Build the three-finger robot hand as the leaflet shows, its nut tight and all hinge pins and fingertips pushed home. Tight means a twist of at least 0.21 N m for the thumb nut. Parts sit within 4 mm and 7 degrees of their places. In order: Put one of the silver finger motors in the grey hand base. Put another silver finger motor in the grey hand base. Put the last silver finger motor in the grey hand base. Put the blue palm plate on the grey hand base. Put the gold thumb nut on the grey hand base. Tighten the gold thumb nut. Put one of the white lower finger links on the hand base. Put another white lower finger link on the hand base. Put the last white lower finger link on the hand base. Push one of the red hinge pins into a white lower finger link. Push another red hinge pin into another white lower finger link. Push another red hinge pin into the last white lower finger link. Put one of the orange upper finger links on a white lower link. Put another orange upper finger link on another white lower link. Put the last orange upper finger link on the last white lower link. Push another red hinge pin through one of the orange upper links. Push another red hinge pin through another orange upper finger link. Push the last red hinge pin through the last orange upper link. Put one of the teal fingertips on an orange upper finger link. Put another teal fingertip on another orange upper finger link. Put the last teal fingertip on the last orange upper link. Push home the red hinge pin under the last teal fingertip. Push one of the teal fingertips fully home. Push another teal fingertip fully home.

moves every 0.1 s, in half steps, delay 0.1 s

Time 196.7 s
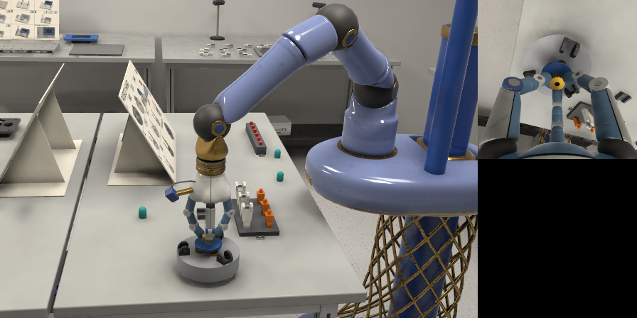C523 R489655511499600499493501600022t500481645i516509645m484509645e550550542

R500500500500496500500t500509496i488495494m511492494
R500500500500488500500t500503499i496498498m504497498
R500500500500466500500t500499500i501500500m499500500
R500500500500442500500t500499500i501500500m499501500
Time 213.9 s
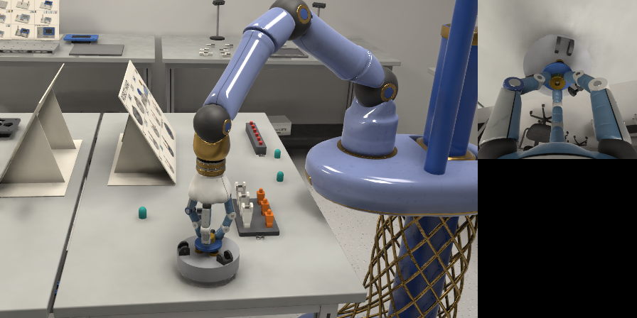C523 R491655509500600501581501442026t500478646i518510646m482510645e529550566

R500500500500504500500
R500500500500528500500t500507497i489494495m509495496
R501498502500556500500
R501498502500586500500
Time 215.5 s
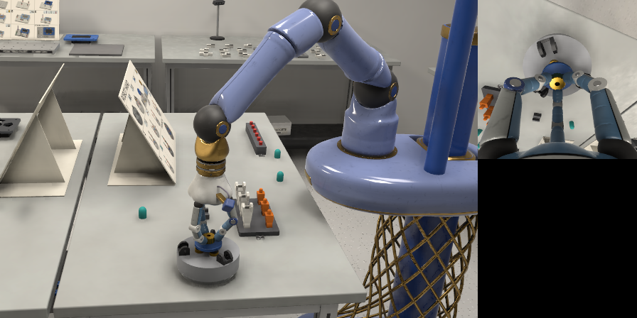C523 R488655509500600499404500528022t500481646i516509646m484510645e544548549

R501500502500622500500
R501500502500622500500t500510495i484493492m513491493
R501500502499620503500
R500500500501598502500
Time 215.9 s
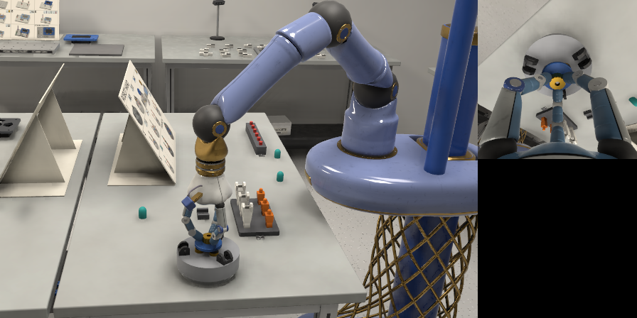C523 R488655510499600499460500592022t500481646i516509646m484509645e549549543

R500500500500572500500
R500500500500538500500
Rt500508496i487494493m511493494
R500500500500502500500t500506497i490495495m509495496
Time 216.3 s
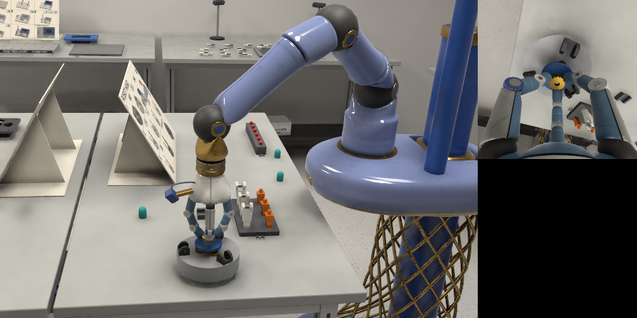C523 R488655511499600500492500600022t500481646i516510646m484509645e550550541

hold
Rt500505498i492496497m507496497
R500500500500494500500t500502499i497499499m503499499
R500500500500486500500t500499500i500501500m499500500
R500500500500466500500t500499500i501501500m499501500
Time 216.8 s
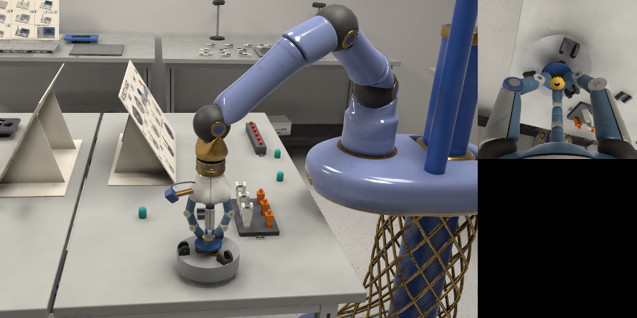C523 R488655511499600499490500600023t500480646i517510646m483510646e550550542

R500500500500442500500t500498500i502501500m499501500
R500500500500414500500t500498500i502500500m499501500
R500498500500392500500t500494500i506502500m495503500
R500498500500382500500i506503500m495503500
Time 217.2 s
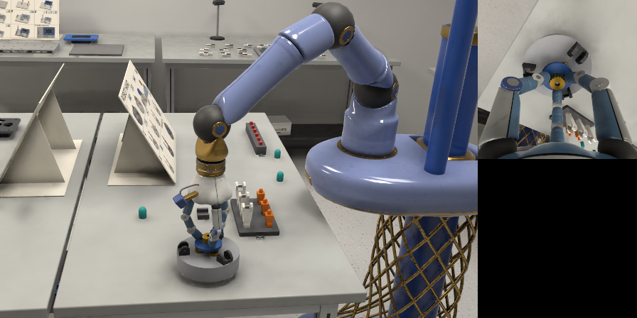C523 R488655510499600499445500584028t500477646i519511646m481511646e547549545

R500498500500378500500t500496501
R500500500500378500500t500498501m497502501
R500500500500380500500
R501500502502380499500
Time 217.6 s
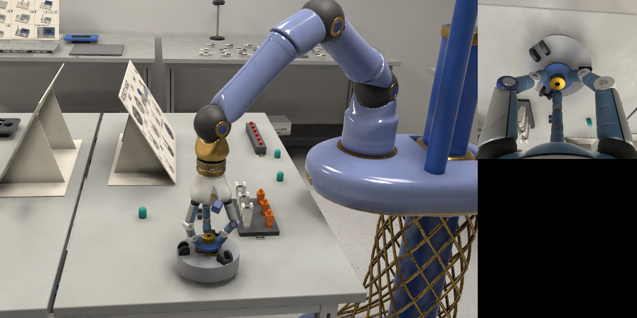C523 R488655508500600499401500511039t500472647i524514646m476514646e542547551

R501498502502380499500
R498498501500378500500
R498500501499378498500
R501500502502378499500
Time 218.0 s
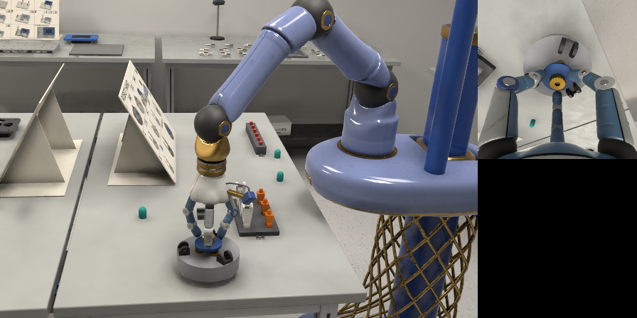C523 R489655507500600500428500431040t500472647i524514646m476514647e537547556

R500500500502378499500
R500500500500378500500
R500500500500378500500
R500500500500378500500
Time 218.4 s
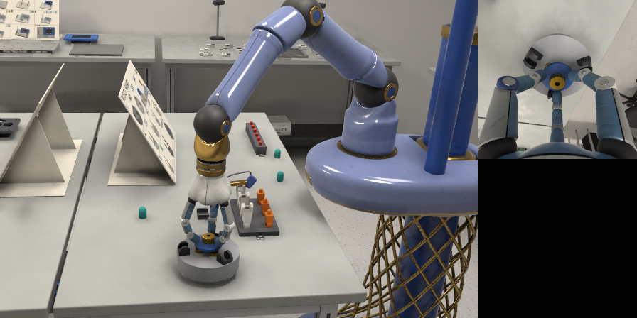C523 R490655508500600501507501400040t500472647i524514646m476514647e533548562

R500500500502382499500
R500500500502404499500
R500500500500430500500
R501500502500458500500
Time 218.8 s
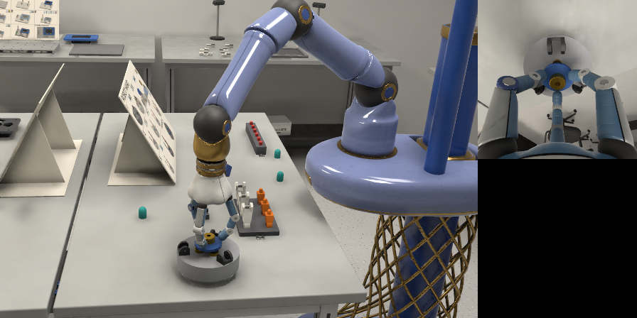C523 R491655509500600502575501433040t500472647i524514646m476514647e529550566

R501500502500478500500
hold
hold
hold
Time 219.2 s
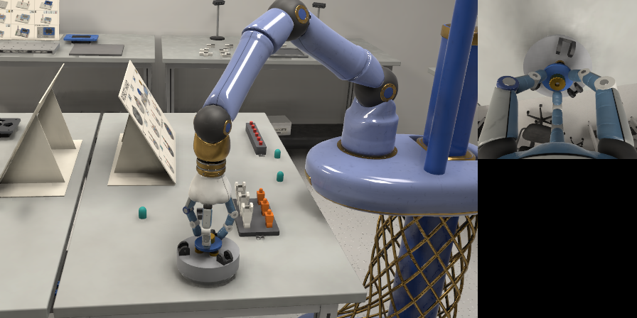C523 R491655509499600501584501445040t500472647i524514646m476514647e528550566

Rt500506500i496497500m505497500
Rt500511500i491494500m510494500
Rt500508500i493495500m507496500
Rt500504498i494497498m506497497
Rt500508496i491495495m511494494
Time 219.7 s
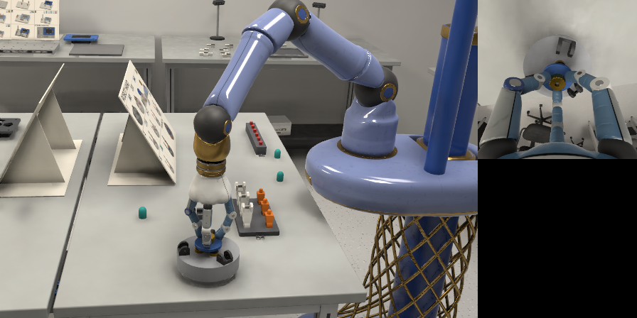C523 R491655509499600501584501445025t500480647i518510647m482511647e528550566

Rt500509496i490495495m512493494
R500498500500512500500m511493495
R500498500500536500500
R500498500500566500500m510493495
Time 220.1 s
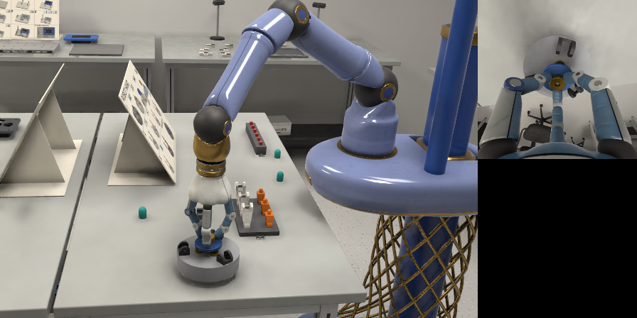C523 R491655509500600502580501440023t500481646i517509645m483510646e529550566

R500498500500592500500
R500498500498606501500t500509496i489494495m511492494
R502498499498610501500t500510495i488493494m513491493
R502498499500612500500t500511495i486493493m514490492
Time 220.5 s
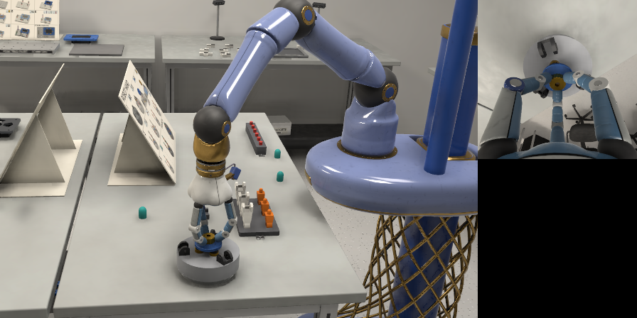C523 R491655508500600501526501403023t500481646i517509646m483510646e533548561

R500498500500612500500
R500498500500612500500e526494470
R500498500498610501500
R500498500498610501500
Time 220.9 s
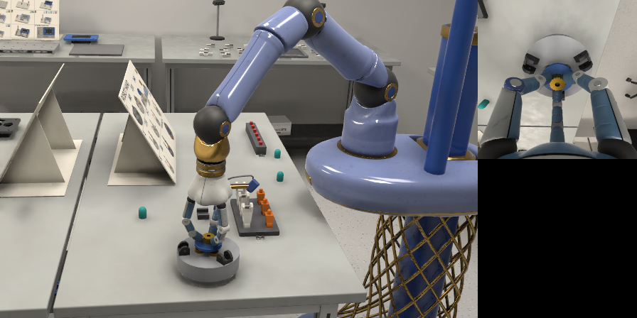C523 R489655507501600500448501415022t500481646i516509645m483509646e537547556

R500498500500612500500
R500498500500610500500
R500498500500612500500
R498498501501612502500
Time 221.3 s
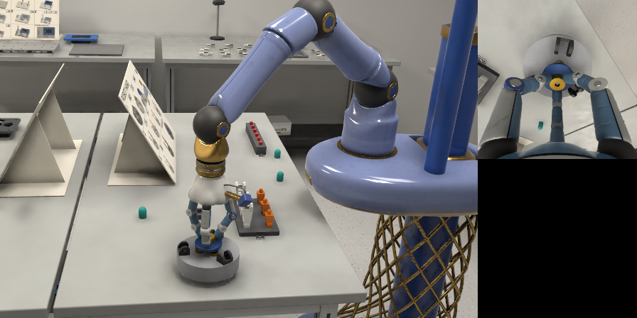C523 R488655508501600499402501478022t500481646i516509645m483509646e542547551

R500498500501612502500
R500498500498612501500
R500498500498612501500
R500500500500612500500
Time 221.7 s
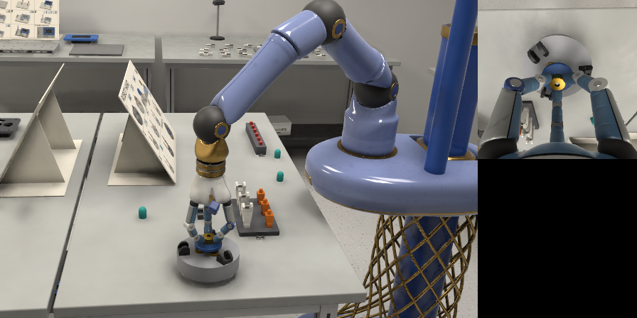C523 R488655509500600499417501556022t500481646i516509645m483509646e546548546

R500500500500610500500
R500498500501598502500i488492493m515491492
R501498502501578502500
R500498500500550500500
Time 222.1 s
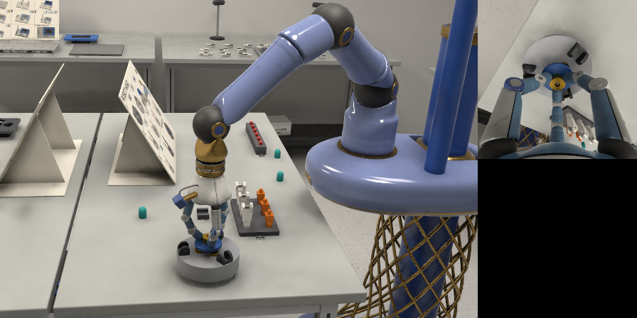C523 R488655510499600500476500597022t500481646i516509645m483510646e550550542

R500498500500524500500
Rt500509496i490494495m512492494
Rt500507496i492495496m509493495
hold
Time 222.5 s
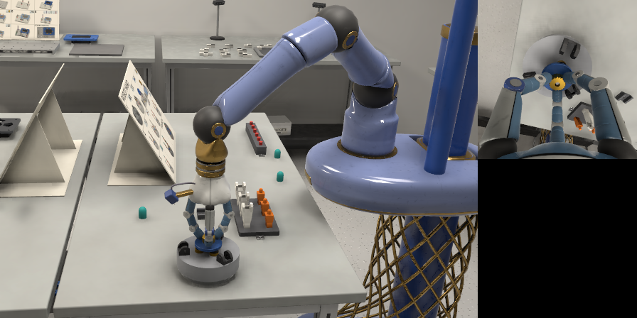C523 R488655511499600500493500600023t500481645i517509645m483509646e550550541

Rt500508497
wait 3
R501496502500496500500t500506497i494496497m507495496
R501496502500488500500t500502499i498499499m503498499
R501498502500468500500t500499500i501500500m499500500
R500498500500446500500t500499500i501500500m499501500
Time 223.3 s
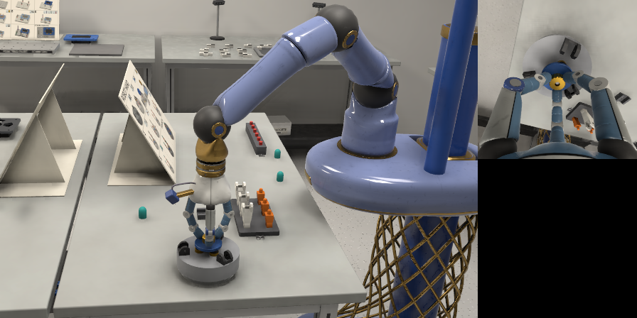C523 R488655510499600500486500599024t500480646i517510646m482509646e550550542

R500498500500420500500t500498500i502500500m499502500
R500500500500400500500t500498500i502501500m498502500
R500500500500390500500t500494500i505503500m495504500
R500498500500390500500t500494500m495503500
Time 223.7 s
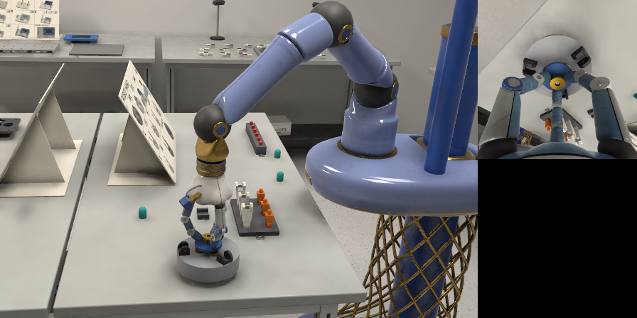C523 R488655509499600499431500573029t500478646i520511646m480511646e546548546

R500498500502390499500
R501500502502390499500i502502500
R500500500500388500500t500499500m499501500
R500500500499388498500
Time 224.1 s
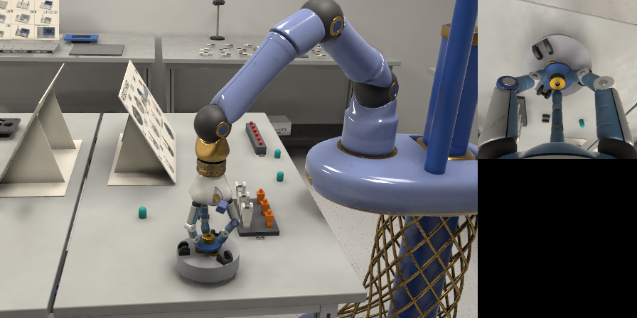C523 R488655508500600500400500501039t500472646i524514646m476514646e542547551

R500498500501388497500
R500500500502390499500
R500500500500390500500
R500500500500388500500
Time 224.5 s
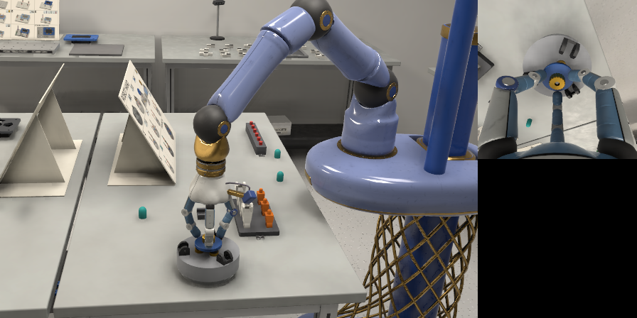C523 R489655507501600500430501428040t500472646i524514646m476514646e537547556

R501500502500390500500
R501500502500390500500
R500500500502388499500
R500500500502388499500
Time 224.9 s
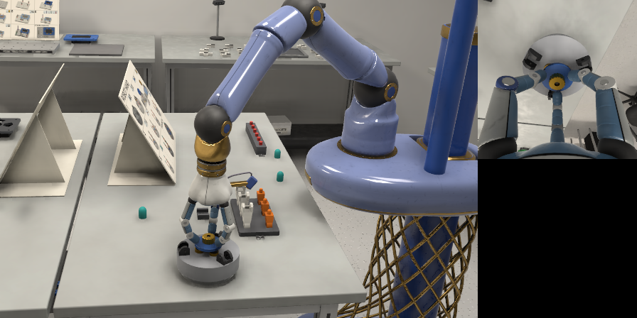C523 R491655507500600501504501400040t500472646i524514646m475514646e533548561

R500500500500390500500
R500498500500394500500
R498498501500412500500
R500500500500434500500
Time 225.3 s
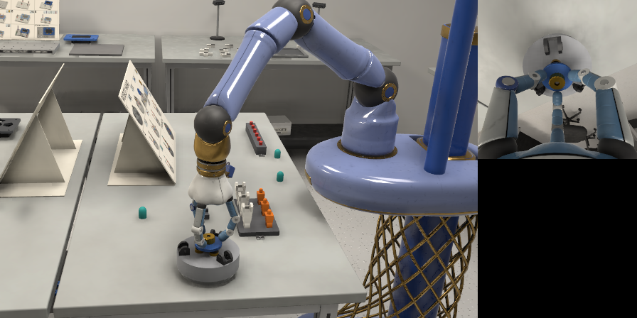C523 R491655508499600501573501431040t500472646i524514646m475514646e529550566

R501500502500460500500
R501498502500480500500
R500498500500492500500
hold
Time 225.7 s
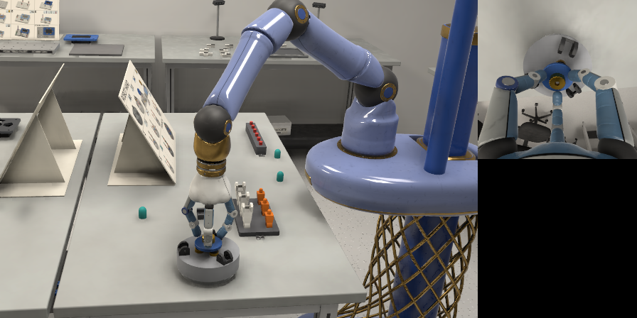C523 R491655509499600501588501453040t500472646i524514646m475514646e528550567

R500500500
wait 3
Rt500504500i497498500m504498500
hold
Rt500504500m504498500
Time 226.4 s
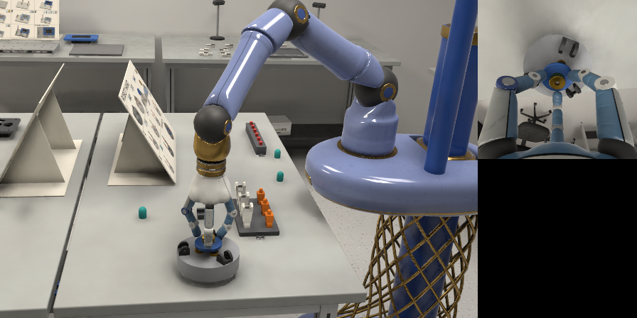C523 R491655509499600501588501453037t500474646i523514646m477514646e528550567

Rt500504500i497498500m504498500
Rt500504500m504498500
Rt500504500i497498500m504497500
Rt500504500i497498500m504497500
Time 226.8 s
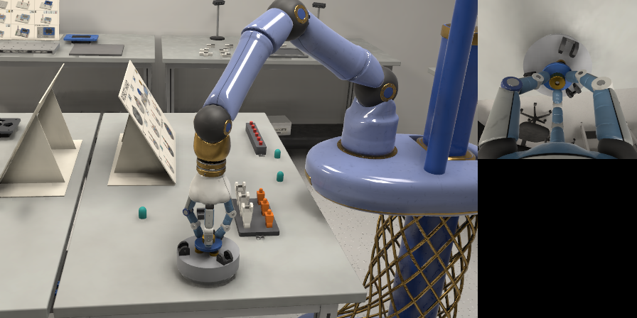C523 R491655509499600501588501453028t500479646i520512646m481511646e528550567

Rt500499500i497498501m504497500
R500500500500512500500i499500501m499500500
R501500502500536500500t500510496i489494495m512493494
R501500502500566500500t500521490i477487485m524486484
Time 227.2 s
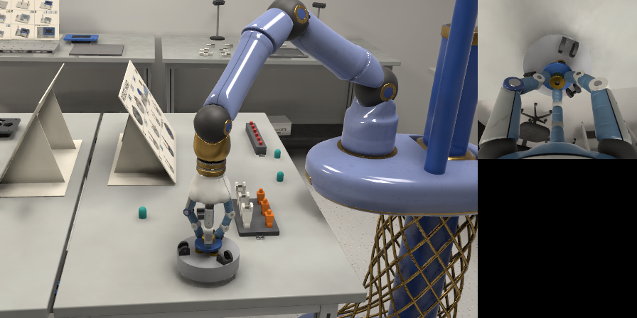C523 R491655509499600501585501447026t500478647i518511647m483510647e528550566

R500500500500590500500t500527485i470483477m532481476
R500498500500604500500t500525486
R500498500500610500500i471485479
R500498500500608500500m529480477
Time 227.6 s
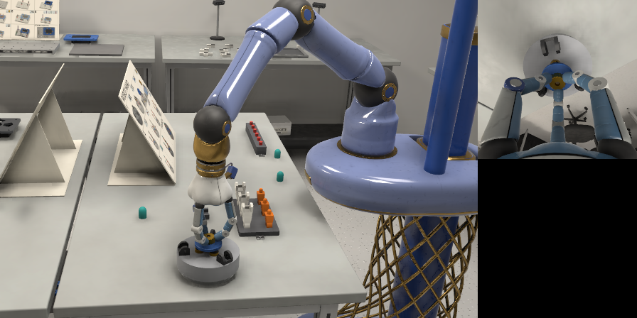C523 R491655508500600501535501406021t500482646i517508645m486511646e532549562

R501496502498610501500
R502496499498610501500
R502496499500610500500
R502496499500608500500i470487479m528479477
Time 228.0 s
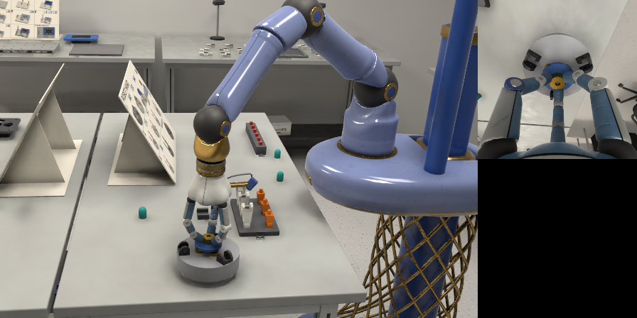C523 R489655507500600501458501409021t500482646i517508645m486511646e536548557

R500498500498610501500
R500498500498610501500
R500498500498610501500
R500498500500602500500
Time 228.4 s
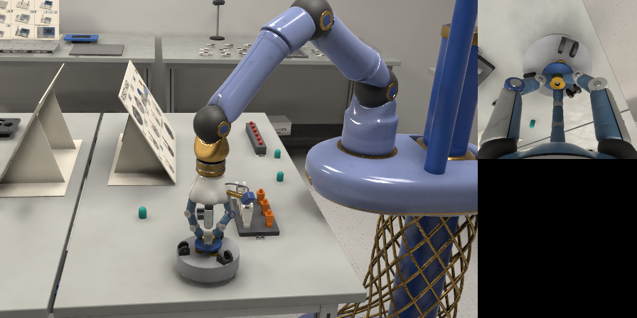C523 R488655508501600500406500467021t500482646i516509645m485510646e541547552

R500498500500582500500
R499498498500564500500e519502481
R502498499499546503500
R502498499501532502500
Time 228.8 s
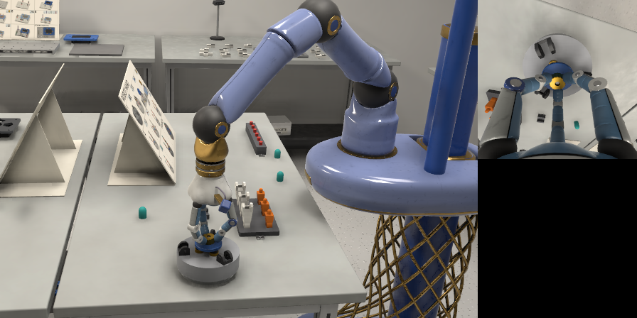C523 R488655509500600499403501522021t500482646i516509645m485510646e544548548

R500498500500520500500
R500498500500512500500
Rt500522488i473489483m526481480
Rt500521488i474489484m524481481
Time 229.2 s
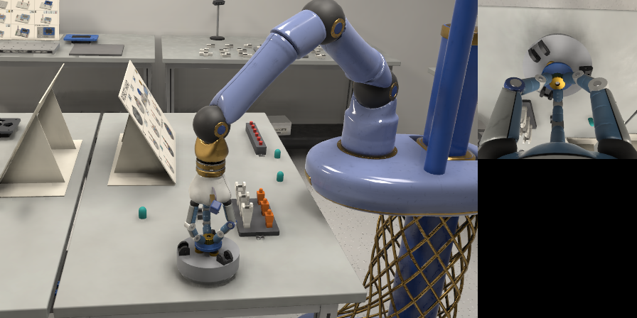C523 R488655509500600499407500536021t500482646i516509645m485510646e545548548

Rt500518490i477491487m522483484
Rt500517491i479492488m520484485
R500498500500516500500
R500498500498548501500
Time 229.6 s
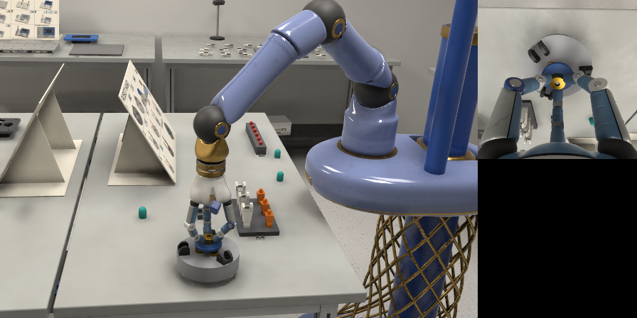C523 R488655509500600499407500536021t500482645i516510645m484510646e545548547

R500498500498564501500
R500498500500558500500t500518490i478490487m523483484
R500498500500540500500t500517491i480491488m522484485
hold
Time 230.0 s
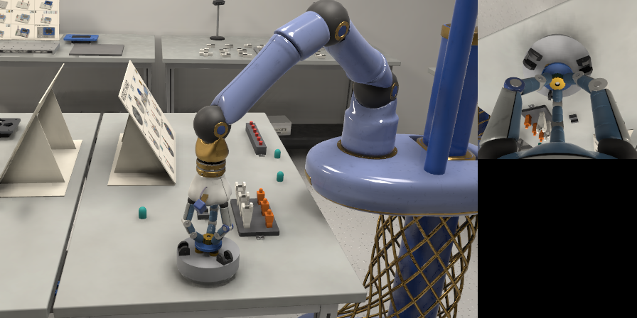C523 R488655509500600499428500570021t500482645i516510645m484510646e547549545

Ri480491489
Rt500518491i478490487m523483484
Rt500521489i475488485m526482481
R500496500500518500500t500524486i471486480m530480476
R500496500500550500500
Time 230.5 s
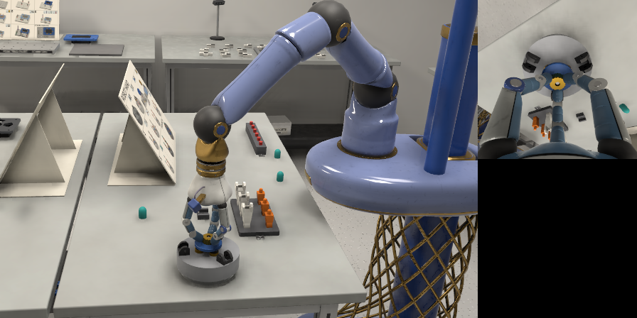C523 R488655510499600499432500573021t500482645i516510645m484510646e547549545

R500496500500564500500t500522488i474488483m527481479
R500496500500558500500t500517492i480491489m521484486
R498496501500538500500m521483486
R498496501501518502500t500519490i476490486m524481483
